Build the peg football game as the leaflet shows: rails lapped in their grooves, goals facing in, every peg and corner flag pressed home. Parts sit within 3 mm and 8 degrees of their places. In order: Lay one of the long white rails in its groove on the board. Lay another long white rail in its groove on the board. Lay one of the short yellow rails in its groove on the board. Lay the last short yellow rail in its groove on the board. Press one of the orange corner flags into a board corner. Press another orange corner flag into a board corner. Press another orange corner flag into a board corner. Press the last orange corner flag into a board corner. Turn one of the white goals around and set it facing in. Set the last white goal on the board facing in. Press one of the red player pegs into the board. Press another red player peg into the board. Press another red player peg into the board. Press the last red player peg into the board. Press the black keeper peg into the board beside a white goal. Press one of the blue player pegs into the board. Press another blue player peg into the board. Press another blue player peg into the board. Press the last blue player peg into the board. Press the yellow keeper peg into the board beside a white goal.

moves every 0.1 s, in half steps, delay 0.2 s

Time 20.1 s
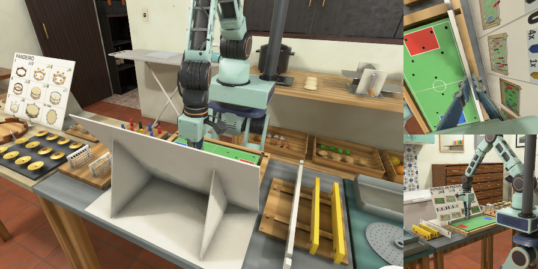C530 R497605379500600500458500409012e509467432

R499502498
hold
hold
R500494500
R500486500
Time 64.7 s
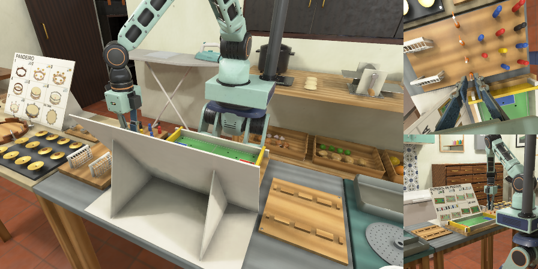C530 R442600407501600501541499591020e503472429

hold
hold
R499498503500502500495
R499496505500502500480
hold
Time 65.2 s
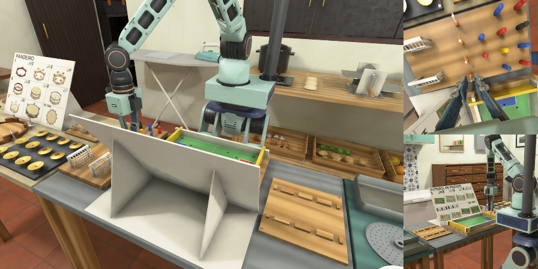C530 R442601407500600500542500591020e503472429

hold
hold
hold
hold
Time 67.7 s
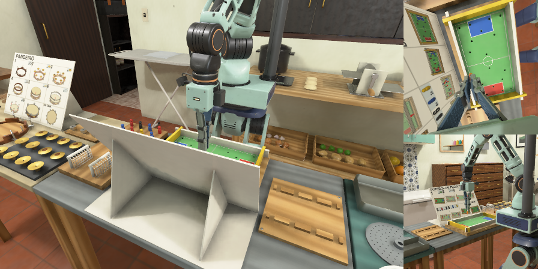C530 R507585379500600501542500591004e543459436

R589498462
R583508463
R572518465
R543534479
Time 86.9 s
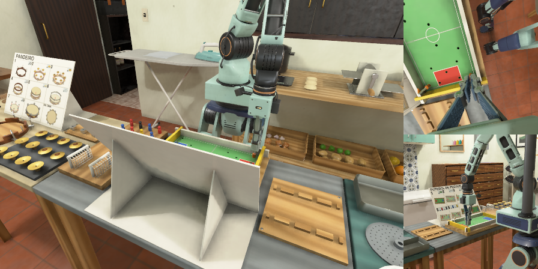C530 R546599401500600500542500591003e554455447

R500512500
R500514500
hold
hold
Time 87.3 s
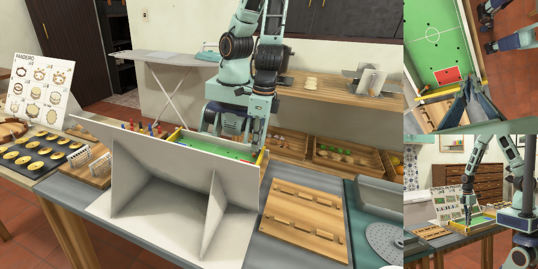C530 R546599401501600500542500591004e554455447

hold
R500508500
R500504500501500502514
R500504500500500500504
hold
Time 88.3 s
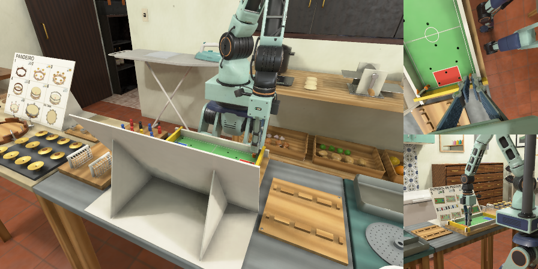C530 R546600401501600500542500591010e554455446

R500494500
R500486500
R499472503
R495460503
R475458505
R450464506
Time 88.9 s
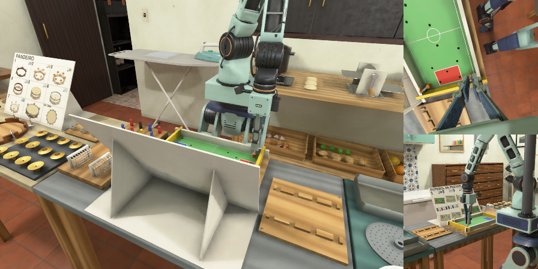C530 R546595401501600500542500591010e552452452

R424480510501500502500
R409494512
R404500515
R405502516500500500505
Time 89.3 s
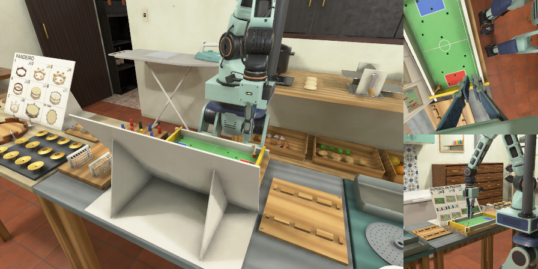C530 R533589403500600500542500591010e545450455

R404500515
R406498514501500502504
R406498514
R402502516
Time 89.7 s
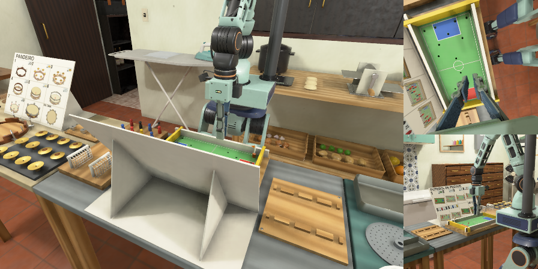C530 R512589406501600500542500591015e538450453

R401504517
R404506515499500503503
R407502515
R408498517
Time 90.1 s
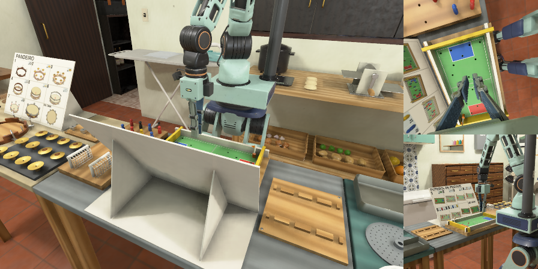C530 R491589409501600500542500591015e530453448

R407496515500500500500
R407498511
R403502509
R404506506501500502505
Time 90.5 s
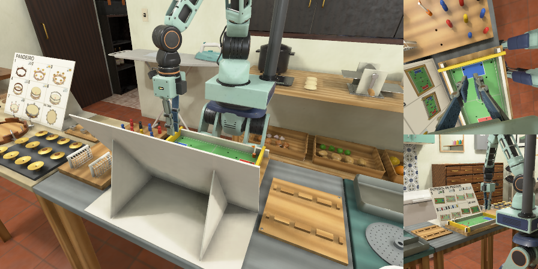C530 R471589412501600500542500591017e520456444

R403504509
R408502513
R410500516499500503497
R408500517
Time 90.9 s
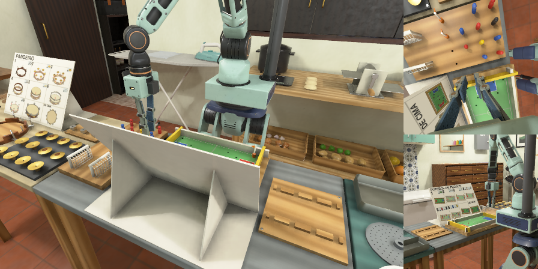C530 R450590413501600500542499591022e509462438

R409500514
R410504513e446538488
R424518512
R443532513
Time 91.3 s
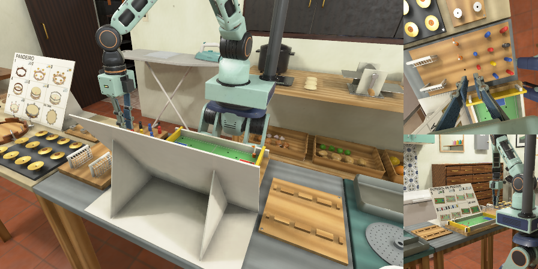C530 R430590417501600500542500591019e497470436

R467542508
R491542501
R502532496
R501518497
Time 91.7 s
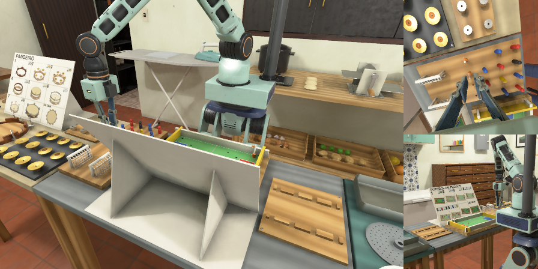C530 R419597419501600500542500591019e489477434

R500510500
hold
hold
hold
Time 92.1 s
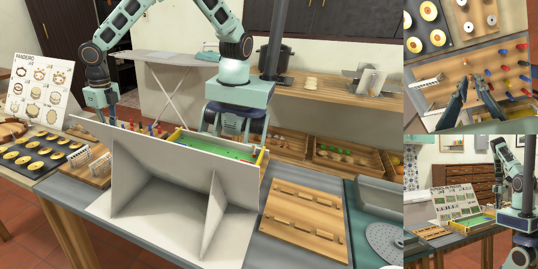C530 R420601418500600500542500591019e488478433

R501496497500500500496
R501496497500500500481
hold
hold
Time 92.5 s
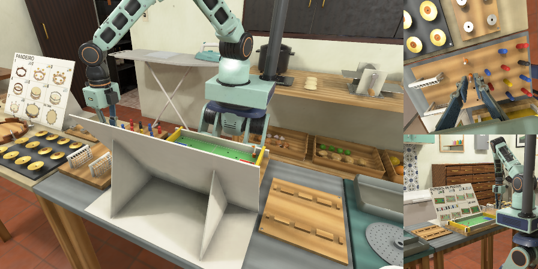C530 R420600418500600500542500591007e489478433

hold
hold
hold
R500490500
R499478498
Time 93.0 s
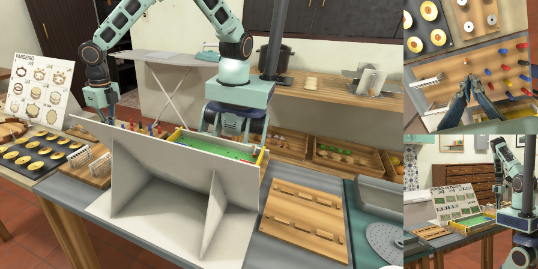C530 R420600418500600500542500591004e489478433

R499460498
R502448496
R522448490
R543458482
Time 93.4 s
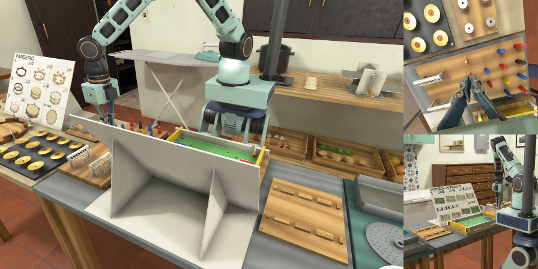C530 R420594417500600500542500591003e491474435

R560476476
R568492474
R573498471
R573498471
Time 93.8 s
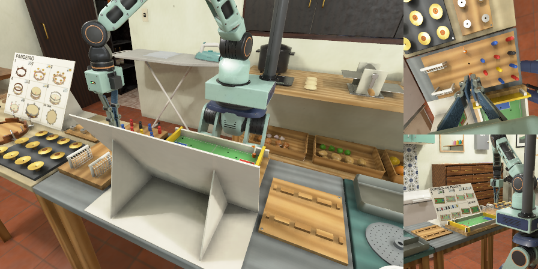C530 R430586413500600500542500591004e501467436

R572500472
R573502473
R573500471
R574498468
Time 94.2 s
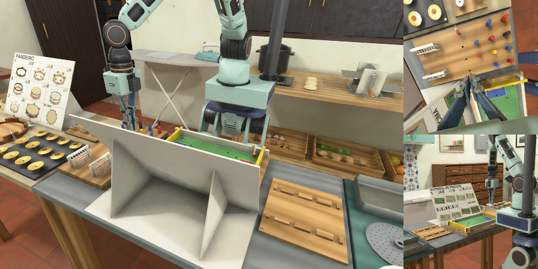C530 R446586407499600500542500591004e511463437

R571502467
R568512469
R548530479
R522546490499500498500
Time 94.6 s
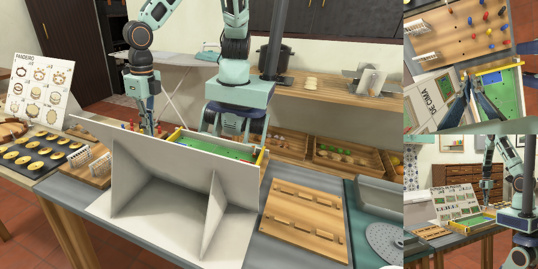C530 R462587401499600500542500591004e520460437

R507542496
R502528499
R500512500
hold
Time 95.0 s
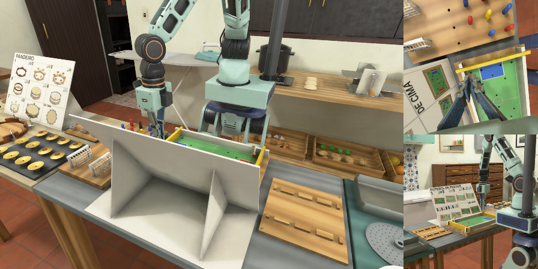C530 R467595399501600500542500591004e518463433

hold
hold
R502502499
hold
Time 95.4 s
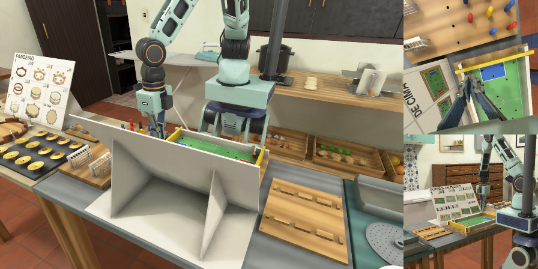C530 R467596399500600500542500591004e518463433

R502504499
R501504502
R501504502
hold
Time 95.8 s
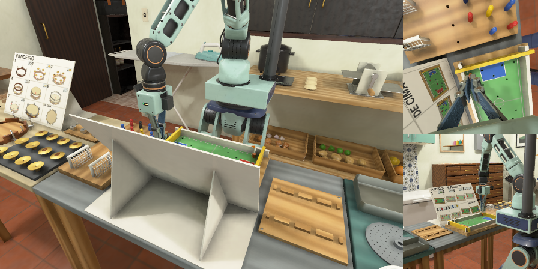C530 R467597399500600500542500591004e518464432

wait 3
R499500498
R497500499
hold
R498502501
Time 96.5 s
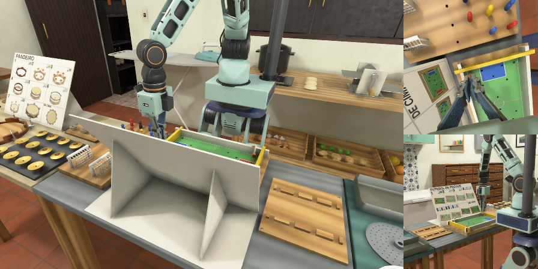C530 R467597399500600500542500591004e518464432

R501504502
R501504502
R498504501
hold
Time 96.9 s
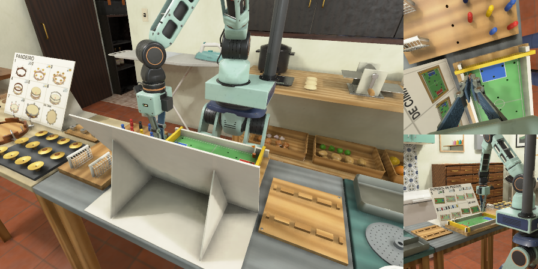C530 R467597399500600500542500591004e517464432

R497504499
R500504500
R500506500
hold
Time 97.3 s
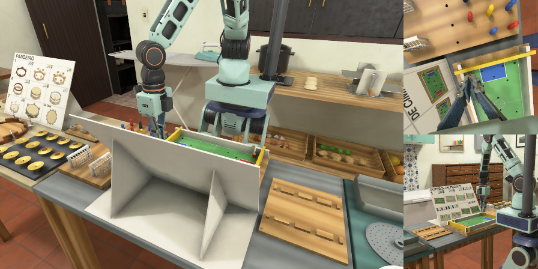C530 R467598399501600500542500591003e517464432

R498506501
R498508501
R500508500
R500508500
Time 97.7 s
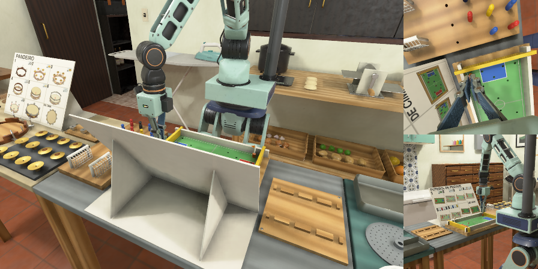C530 R467598399501600499542500591003e517464432

R499510498
R499512498
hold
hold
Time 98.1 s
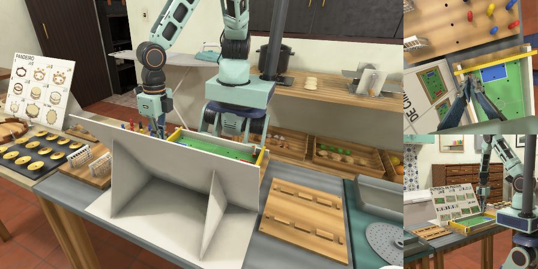C530 R467599399501600500542500591003e517465431

R500508500
hold
R499508498
R499510498
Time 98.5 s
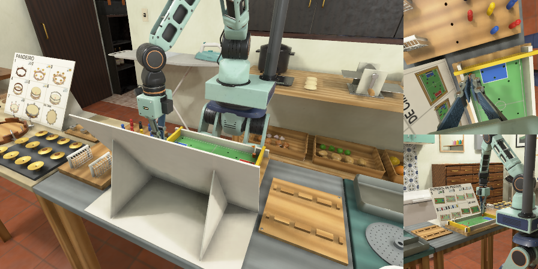C530 R467599399500600500542500591003e517465431

hold
R500512500
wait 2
R500508500
R500504500500500500514
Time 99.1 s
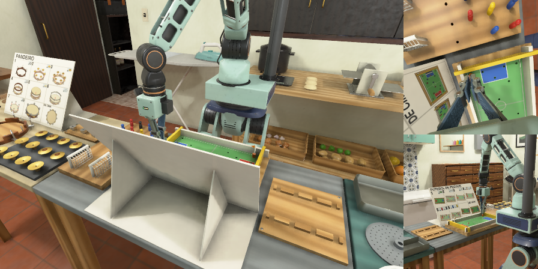C530 R467599399500600500542500591004e516465431

R500504500500500500504
hold
hold
hold
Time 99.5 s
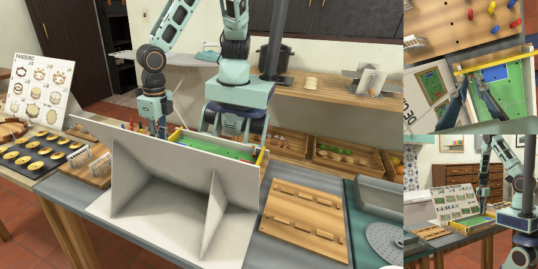C530 R467600399500600500542500591009e516465431

hold
R500486500
R497470502
R485454506e515484517
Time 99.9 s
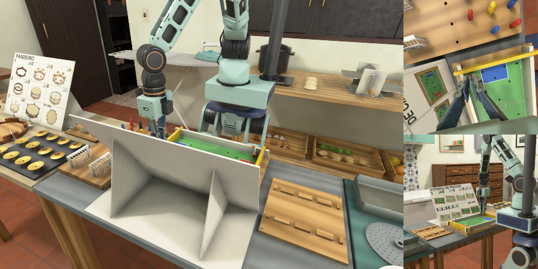C530 R467599399500600500542500591010e517465431

R470446513500500500505
R447464524
R422488537
R409502542
